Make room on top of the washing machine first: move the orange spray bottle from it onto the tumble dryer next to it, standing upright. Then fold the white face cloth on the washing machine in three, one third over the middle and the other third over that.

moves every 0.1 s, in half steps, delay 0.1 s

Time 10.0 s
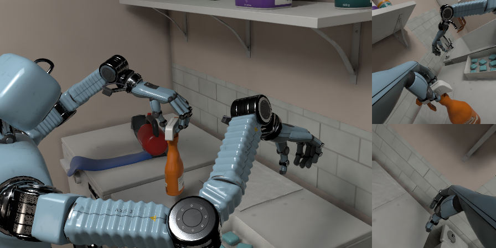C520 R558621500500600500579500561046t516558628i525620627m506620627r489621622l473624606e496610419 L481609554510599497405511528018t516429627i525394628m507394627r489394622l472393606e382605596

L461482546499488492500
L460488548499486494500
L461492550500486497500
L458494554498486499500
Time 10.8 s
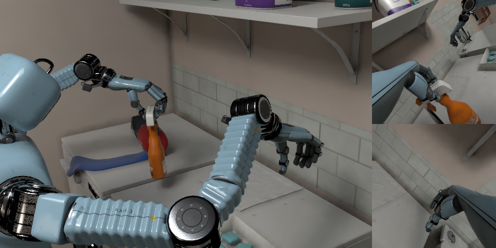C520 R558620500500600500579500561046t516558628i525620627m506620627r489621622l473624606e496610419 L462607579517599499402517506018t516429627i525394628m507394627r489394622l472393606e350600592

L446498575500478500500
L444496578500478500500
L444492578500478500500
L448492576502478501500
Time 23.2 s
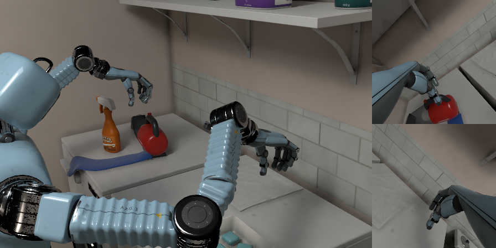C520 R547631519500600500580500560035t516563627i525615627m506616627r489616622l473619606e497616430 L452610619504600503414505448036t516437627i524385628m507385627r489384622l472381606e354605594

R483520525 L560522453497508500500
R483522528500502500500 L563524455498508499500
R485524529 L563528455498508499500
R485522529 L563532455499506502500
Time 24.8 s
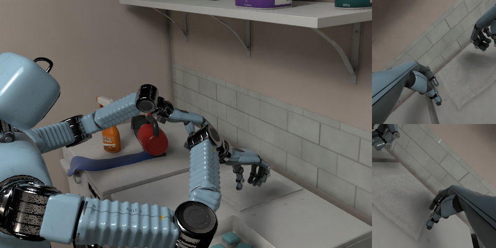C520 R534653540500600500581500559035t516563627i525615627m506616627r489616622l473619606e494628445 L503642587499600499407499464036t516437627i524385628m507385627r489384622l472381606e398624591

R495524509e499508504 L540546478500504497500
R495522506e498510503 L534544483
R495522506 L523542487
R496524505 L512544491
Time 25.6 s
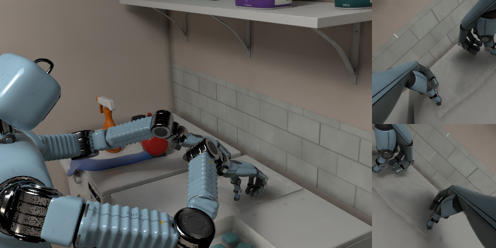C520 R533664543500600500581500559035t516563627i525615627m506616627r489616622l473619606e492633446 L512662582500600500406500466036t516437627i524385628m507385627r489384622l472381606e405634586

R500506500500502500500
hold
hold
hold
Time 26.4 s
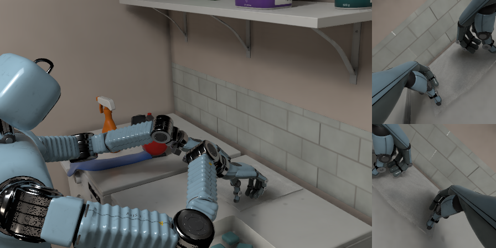C520 R532665543500600500581500558035t516563627i525615627m506616627r489616622l473619606e492634447 L512665582500600500406500466036t516437627i524385628m507385627r489384622l472381606e404637585

R500512500 L498514499
R500512500 L500516500
R498512499 L500514500
R498512499 L500512500
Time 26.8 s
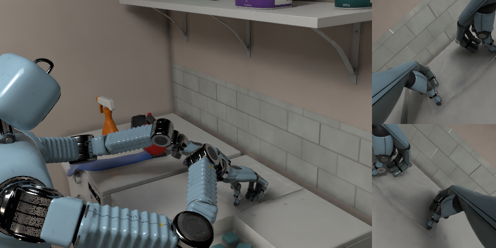C520 R533668543500600500581500558035t516563627i525615627m506616627r489616622l473619606e491636446 L512669582500600500406500466036t516437627i524385628m507385627r489384622l472381606e403638585

R499510502 L498510499
R500510500 Li501500500
hold
R498508499 Lt500501500
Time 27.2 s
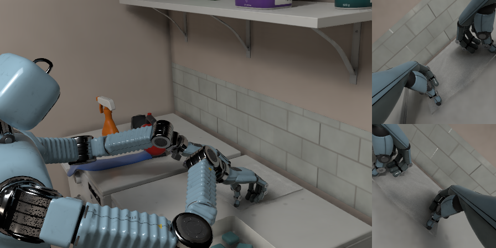C520 R533669543501600500581499558035t516563627i525615627m506615627r489616622l473619606e491636446 L512669582501600500406501466036t516437627i525385627m507385627r489384622l472381606e403639584

Ri500501501
Rt500499500m500500501
hold
hold
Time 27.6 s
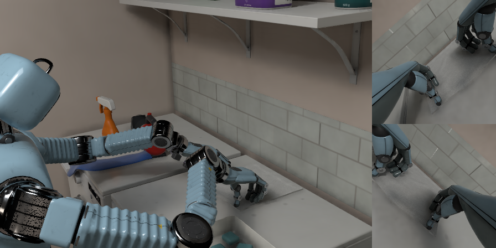C520 R532669543501600500581499558035t516563627i525615627m506615627r489616622l473619606e491636446 L512669582501600500406501466036t516437627i525385627m507385627r489384622l472381606e403639584

R500508500 Li500499500
Ri500501500 Lm499500500
hold
R498506499
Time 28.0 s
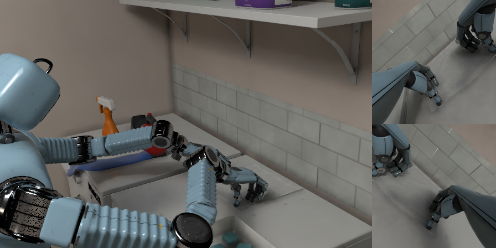C520 R533669543501600500581499558035t516563627i525615627m506615627r489616622l473619606e491636446 L512669582501600500406501466036t516437627i525385627m506385627r489384622l472381606e403639584

hold
Ri500501500 Lt501501500
Rt500505499i500496500m500495500r500495500l500495500 Lt501496499i500505500m501505500r500505500l500505500
R500508500i500495500 L499506502t500495499
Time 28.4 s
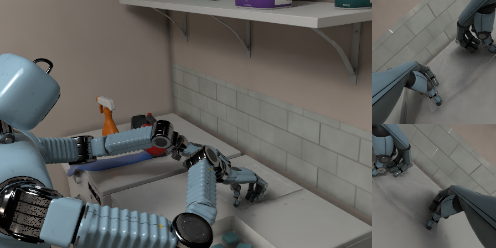C520 R532669543501600500581499558035t516563627i525615627m506615628r489616622l473619606e491636446 L512669582501600500406500466035t516437627i525385627m506385627r489384622l472381606e403639584

Rt500505500m500495500r500495500l500495500 Lt500495500i500505500m500505500r500505500l500505500
Rt500504501i500495500m500495500r500495500l500495500 Lt500496501i500505500m500505500r500505500l500505500
Rt500504500i500495500m500495500r500495500l500495500 Lt500496500i500505500m500505500r500505500l500505500
Rt500505499i500495500m500495500r500495500l500495500 L500508500t500495499i500505500m500505500r500505500l500505500
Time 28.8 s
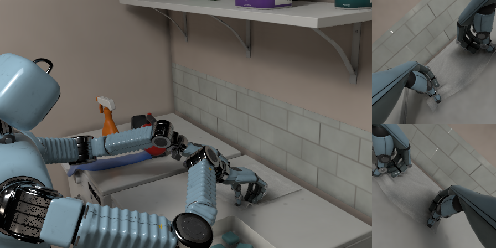C520 R533669543501600500581499558022t516570627i525609627m506609627r489609623l473611606e491636446 L512669582501600500406500466022t516430627i525392627m507392627r489391622l472388606e403639584

Ri500495500m500495500r500495500l500495500 Li500505500m500505500r500505500l500505500
Ri500495500m500495500r500495500l500495500 Lt500498500i500505500m500505500r500505500l500505500
R498508499t500501500i500495500m500495500r500495500l500495500 Li500505500m500505500r500505500l500505500
Ri500496500m500495500r500495500l500495500 Li500505501m500505501r500505500l501505500
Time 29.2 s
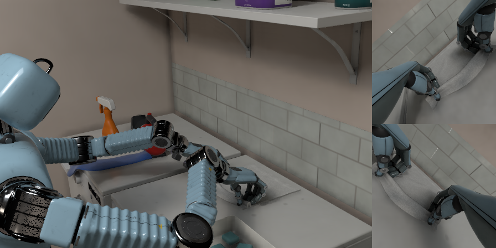C520 R533669543501600500581499558010t516576627i525603627m506603627r489603623l472605606e491636446 L512669582501600500406500466011t516425627i525398627m507398627r489398622l472395606e403639584

Rt500504499i500496500m500495500r500495500l500495500 L499508502t500500499i500505501m500505501r500505500l501506500
Rt500504500i500496500m500495500r500495500l500495500 Lt500495500i500505500m500505500r500505500l500505500
Rt500505500i500496500m500495500r500495500l500495500 Li500506500m500505500r500505500l500505500
Ri500496501m500495500r500495500l500495500 Li500506500m500505500r500505500l500505500
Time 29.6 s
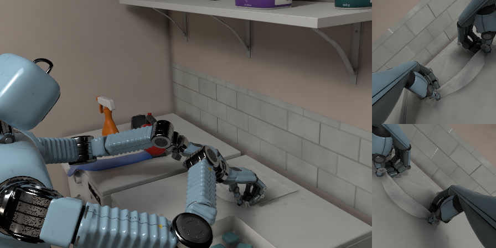C520 R532669543500600500581499558004t516577627i525598627m507597627r489595623l472598606e491636446 L512669582501600500406500466004t516424627i525404627m507404628r489405622l472402606e403639584

Rt500493502i500495501m500498500r500495500l500495500 Lt500506501i499506500m500506500r500505500l500505500
Ri500495500m500500499 Lt500501500i499502499m500501499
Ri500494500 Lt500491498i499503499m499502499
Rt500508498i499499499m500499500 Lt501487497i499504499
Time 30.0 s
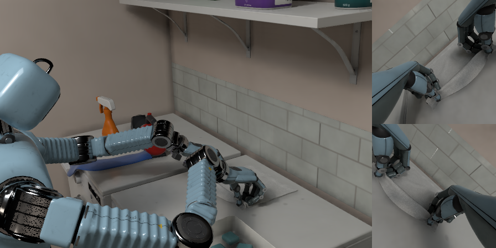C520 R532668543500600500581499558006t516572628i525593628m507597627r489591623l472593606e491636447 L512669582501600500406500466003t516425627i525406628m507406627r489410622l472407606e403639584

R500510497t500512497i499498499m500497500
Rt501513497i499498499 Lm500503499
Ri499496499
R501508498
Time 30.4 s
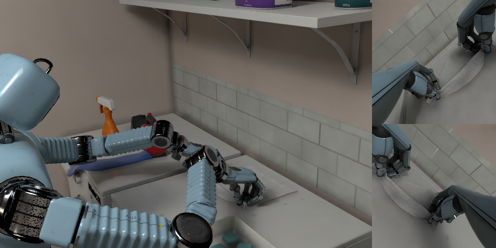C520 R532669543500600500581500558001t516577627i525594627m507596627r489591623l472593606e491636447 L512669582501600500406500466002t516423627i525406628m506405627r489410622l472407606e403639584

R500504497 L498504503
R498498496 L496500502
R497492495 L493494499502500501500
R495488493500498500500 L488490499
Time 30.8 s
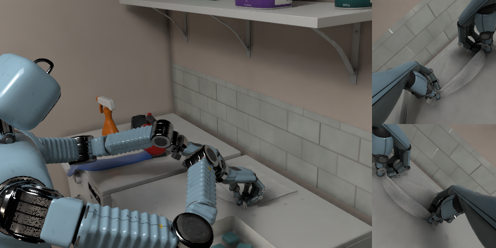C520 R532668543500600500581500558001t516577627i525594627m507596627r489591623l472593606e491636446 L512668582500600500406500466001t516423627i525406628m506405627r489410622l472407606e403638585

R493488492 L490490497
R491492493 L490494497
R486496492 L487496495
R485496490 L482496491
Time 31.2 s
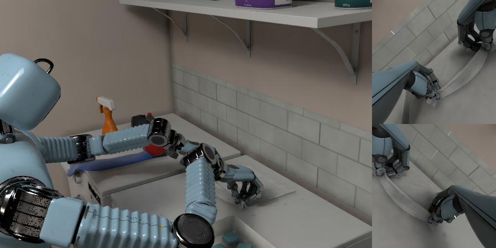C520 R530666542500600500581500559001t516577627i525594627m507596627r489591623l472593606e492636445 L510667581500600500406500466001t516423627i525406628m506405627r489410622l472407606e402638585

R481496488 L479496488
R480498487 L479498488
R479498488 L479498488
R477500487 L476498489
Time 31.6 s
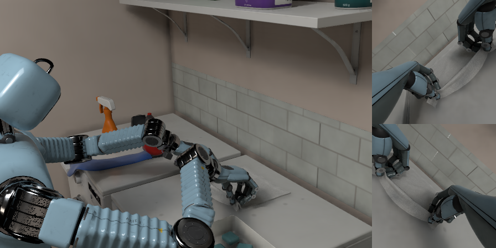C520 R526665539500600500581500559001t516577627i525594627m507596627r489591622l472593606e492637442 L505666578500600500406500466001t516423627i525406628m506405627r489410622l472407606e399638586

R477498487 L476498489
R477496487 L477496490
R479496488 L479496491
R480496490 L480494490500500503500
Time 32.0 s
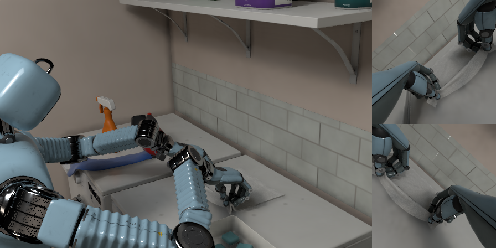C520 R521665537500600500581500559001t516577627i525594627m507596627r489591622l472593606e491638440 L500666576500600500406500466001t516423627i525406628m506405627r489410622l472407606e395639587

R485496490499500502500 L482494491
R486494492498500503500 L483492492499500504500
R485492493498500503500 L483492492
R485490493498500503500 L485492493499502504500
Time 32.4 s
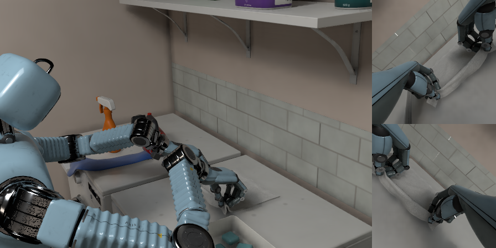C520 R517664535499600499581501559001t516577627i525594627m507596627r489591622l472593606e491638439 L496664574498600500406498466001t516423627i525406628m506405627r489410622l472407606e393638588

R486490492496500505500 L487492495
R489490494 L489490494498500503500
R492492494498500503500 L489490494
R492494494 L491490495499500504500
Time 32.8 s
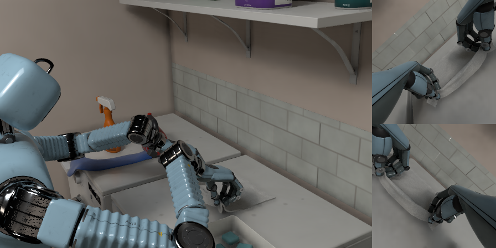C520 R514662533496600497581505559001t516577627i525594627m507596627r489591622l472593606e492637439 L493662572496600499406496466001t516423627i525406628m506405627r489410622l472407606e392637589

R495496496
hold
hold
hold
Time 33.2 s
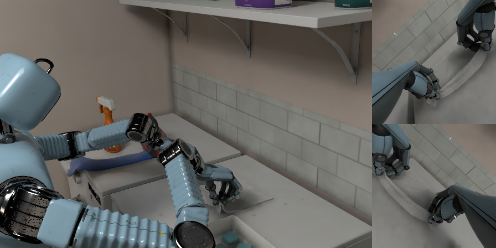C520 R513661533496600497581505559001t516577627i525594627m507596627r489591622l472593606e492637439 L492662572494600498406494466001t516423627i525406628m506405627r489410622l472407606e393636589

R500494500498500503500e505486504 L500494500499500502500
R500488500496500505500 L503490500499500504500
R502486501496500505500 L504486501498500506500
R502486504495500506500 L506484499497500508500
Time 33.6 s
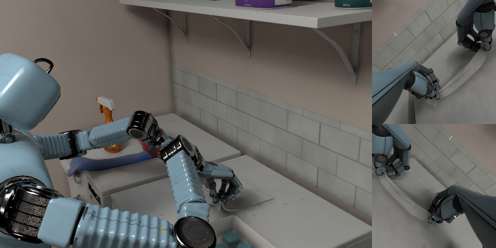C520 R513659533493600495581508558001t516577627i525594627m507596627r489591622l472593606e493634440 L493660572492600497406491466001t516423627i525406628m506405627r489410622l472407606e395634589

R503484505494500508500 L509484502497500508500
R505484504494500508500 L509486502495500509500
R506486502494498508500 L509488502497500510500
R506490502493498509500 L509490502497500510500
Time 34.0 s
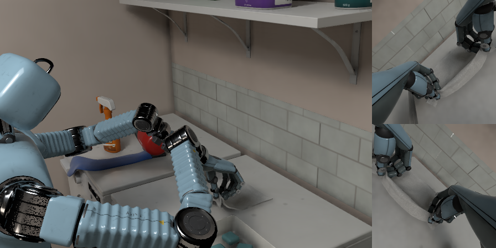C520 R514656534488599491580515558001t516577627i525594627m507596627r489591622l472593606e493631443 L494657572486599495407485466001t516423627i525406628m506405627r489410622l472407606e398632589

R511490506493500509500 L510492503497500510500
R514490508493500509500 L512492507497500510500
R517492508493500509500 L517492508496500512500
R517494508493500509500 L518492506496500512500
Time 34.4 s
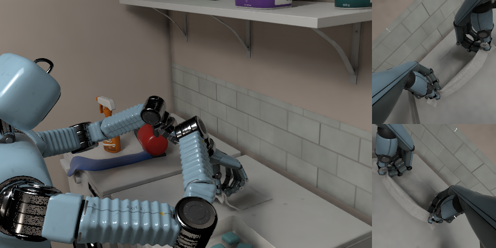C520 R517654535479597484578526557001t516577627i525594627m507596627r489591622l472593606e494626449 L497655574476597491409474467001t516423627i525406628m506405627r489410622l472407606e406628587

R515496510493500509500 L517494508496500512500
R514496508493500509500 L514496508496500512500i499504499
R514500508494500508500 L514500508497500510500
R517504508494500508500 L514504508497500510500
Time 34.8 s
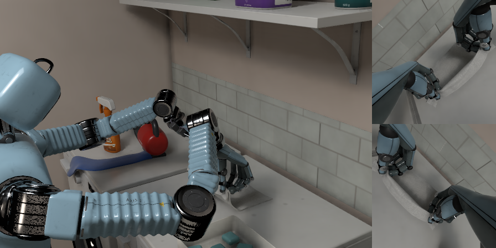C520 R520654537472594479575535555001t516577627i525594627m507596627r489591622l472593606e494622455 L500654575467594488412465468001t516423627i525406627m506405627r489410622l472407606e413624585

R515506507493502509500 L515508507497500510500
R512506507495500509500 L515508507497500510500
R512508507494500508500 L513508505497500508500
R512510507494500508500 L511510506498498509500
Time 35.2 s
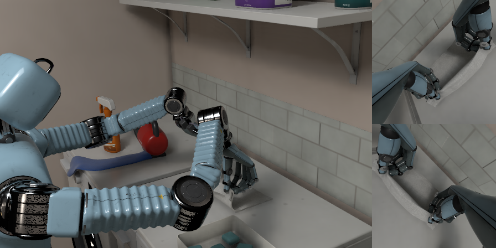C520 R523655538465590474573544553001t516577627i525594627m507596627r489591622l472593606e493620460 L503656577460590485415457469001t516423627i525406627m506405627r489410622l472407606e419622582

R511510509495500506500 L509512507498500509500
R511510506496500505500 L511510506498500506500
R509510505496500505500 L509508505498500506500
R508510503498500503500 L506506505499500504500
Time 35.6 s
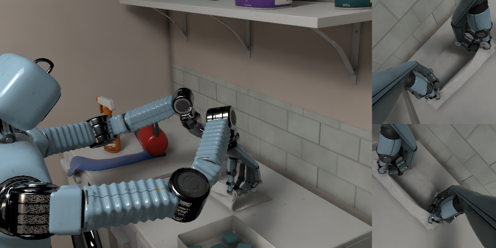C520 R525657540461587471570549552001t516577627i525594627m507596627r489591622l472593606e491618464 L505658578455588483418452470001t516423627i525406627m506405627r489410622l472407606e422621579

R503506502499500502500 L505504504500500503500
hold
hold
hold
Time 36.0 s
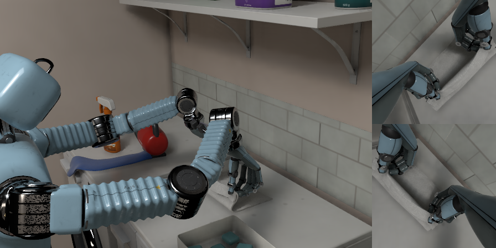C520 R526659540460586470570550551001t516578627i525594627m507596627r489591622l472593606e491618466 L506659579453587483419450470001t516423627i525406627m506405627r489410622l472407606e424620578

hold
hold
R500504497 L498502499
R498508496501500498500 L497506498500500497500
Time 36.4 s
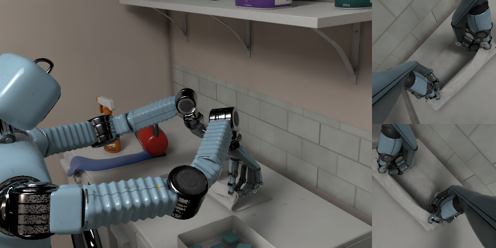C520 R526659540460587470570550551001t516578627i525594627m507596627r489591622l472593606e491618466 L506659579453587483419450470001t516423627i525406627m506405627r489410622l472407606e424620578

R495510496502500497500 L497510498501500496500
R495512496502500497500 L497510498501500496500
R495512496502500497500 L495512496501500496500
R496512499502500497500 L494512498501500496500
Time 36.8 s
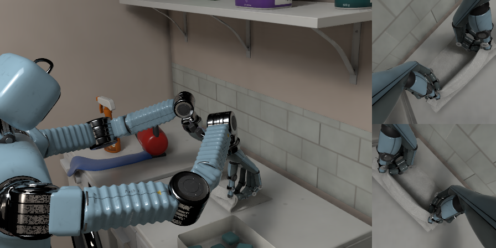C520 R525662540462588472571547552001t516578627i525594627m507596627r489591622l472593606e491621463 L505662578456588484417453470001t516423627i525406627m506405627r489410622l472407606e421623579

R494512498502500497500 L494512498501500496500
R495510496504500495500 L494512498502500494500
R497510495504500495500 L494510498502500494500
R497508498504500495500 L494508498502500497500
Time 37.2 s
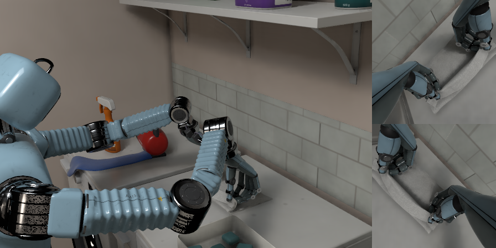C520 R524664539465590474573544553001t516578627i525594627m507596627r489591622l472593606e492624460 L504665578460590485415457469001t516423627i525406627m506405627r489410622l472407606e418626581

R496504499502500497500 L496504499502500497500
R497504498501500498500 L496502499501500496500
R498502499501500498500
hold
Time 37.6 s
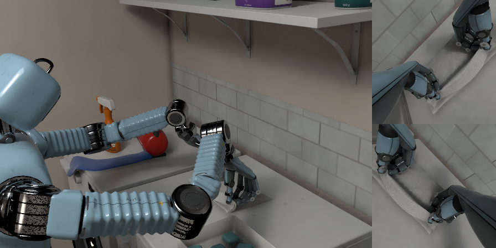C520 R524665539467591476574541554001t516578627i525594627m507596627r489591622l472593606e492626459 L504666578462591486414460469001t516423627i525406627m506405627r489410622l472407606e416628582

L500500500
hold
Ri499496499
R500498500502500497500t501503499i500501500m500502500r500505500l500505501 L501500498501500498500t500496499i500498500m500497500r500494501l500495501
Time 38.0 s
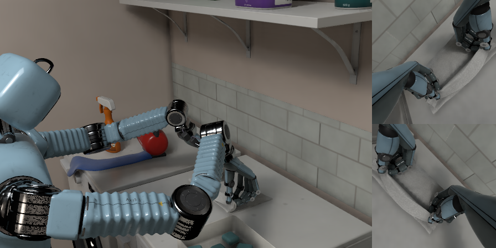C520 R524665539467591476574541554001t516578627i525594627m507596627r489591622l472593606e492626459 L504666578462591486414459469001t516423627i525406627m506405627r489410622l472407606e416628582

R502498501504500495500t500494500i500511500m500511500r500512501l499512502 L503500500502500494500t500505500i500488500m500488500r500488501l499488502
R503498500504500495500t501490500i500517500m500516500r500518500l499517501 L502500501503500492500t500509500i500482500m500485500r500482500l499483501
R502498501504500495500t501489500i499517500m500514500r500513500l499517499 L500498503502500494500t500511500i499484500m500485500r500487500l499483499e489498507
R502500501t500494501i500509500r500512499l501511498 Lm500492500r500488499l501489498
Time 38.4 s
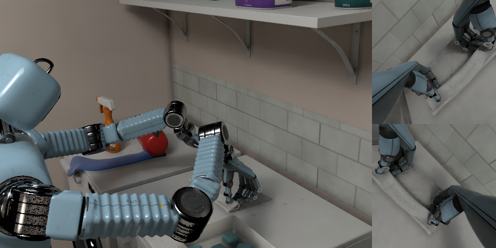C520 R524665540470593478575537555020t516571627i525608628m507609627r489606623l471608608e492627457 L505666578466593488413463468022t516430627i525392628m506392627r489395623l471392608e415629582

Rt500496501i500503500l501507498 Lt500504500i500497500l501493498
Rl501503499 L500500500l501497499
Rt500501499 Lt500501498
R498498499501500498500t500500498 L500498500501500498500t501499498
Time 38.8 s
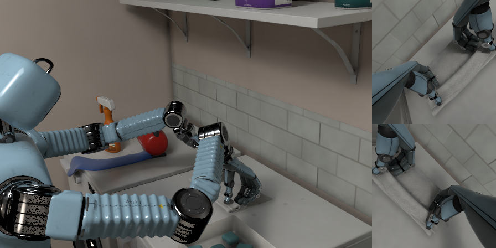C520 R525665540471593478575536555032t516565628i525614628m507614627r489614622l472617606e492627457 L505666578466593487412464468033t516436628i525386628m506387627r489386622l472383606e414628583

R497498498505500491500 L498498499505500491500
R497500495510500485500 L494500498505500484500
R495500496512500484500 L491500498505500481500
R495500496511500486500 L494500498506500482500
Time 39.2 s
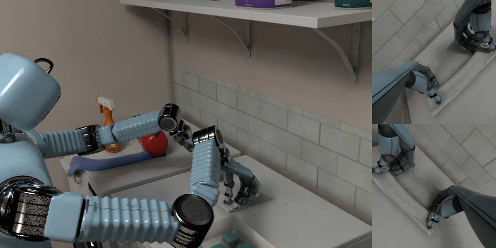C520 R525665539478596483578527557033t516564627i525614628m507614627r489614622l472617606e492629454 L504666578474596491410472467032t517434627i525386628m506387627r489386622l472383606e411630584

R495500496511500486500e502512471 L496500499506500482500
R497500498511500486500 L496502499506500482500
R497500498511500486500 L496502499506500482500
R497500498512500484500 L497502498506500482500
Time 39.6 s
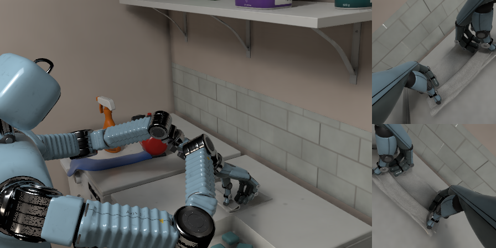C520 R524666539491599493580512558033t516564627i525614628m507614627r489614622l472617606e492633446 L504666578490599496407489466032t517434627i525386628m506387627r489386622l472383606e402635586

R498502496511500486500 L497500498506500482500
R500504497508500486500 L497500500505500484500
R500504500508500486500 L499502502505500487500
R498502499509500489500 L500502500504500488500
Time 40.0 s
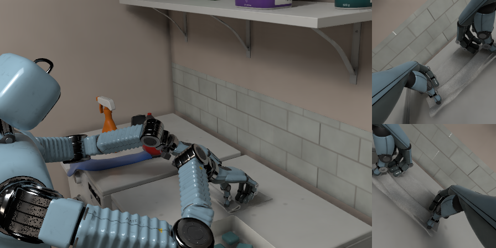C520 R525666539502600501581498559033t516564627i525614628m507614627r489614622l472617606e491638442 L504667578502600501406503466032t517434627i525386628m506387627r489386622l472383606e397639587

R501500498506500492500 L500500500502500491500
R503500500504500495500 L500500500502500494500t499501500
R502500501502500497500 L503500502502500494500t499502500
R504498501502500497500 L504502501501500496500
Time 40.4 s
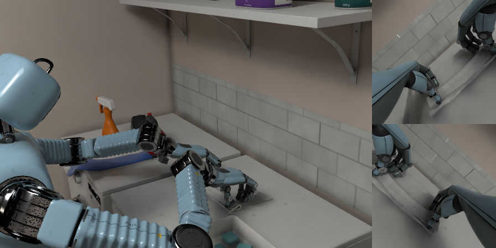C520 R525666539507600504581492559033t516564627i525614628m507614627r489614622l472617606e491639440 L505667579508600503406509466032t516435627i525386628m506387627r489386622l472383606e395641587

R506498502504500495500 L506502502501500496500
R508500503504500495500t500501499 L508500503502500497500
R508500503502500497500 L508500506502500497500
R509500505502500497500 L509500507501500496500
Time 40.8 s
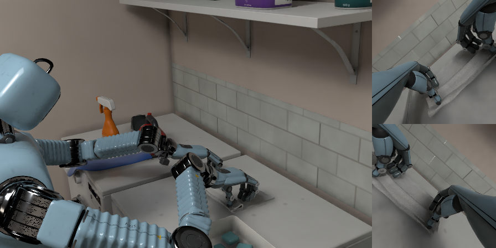C520 R527666540510599506580488558031t517566626i525614628m507614627r489614622l472617606e490640440 L507667580511599504407512466033t516435627i525386628m506387627r489386622l472383606e395642586

R511500506 L511500509501500496500
R512500507501500498500t499498500 L512498507
R514498508t499497500 L512498507501500498500
R513498505 L512500507t500501500
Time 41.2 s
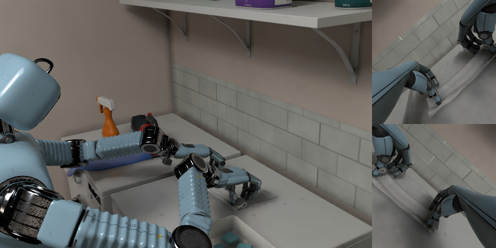C520 R529666542511599507580487558030t516567626i525614628m507614627r489614622l472617606e490640441 L509666581513599504407513466033t516435627i525386628m506387627r489386622l472383606e396642586

R508498503t499497500 L508500506
hold
R500500500
Rt500497500
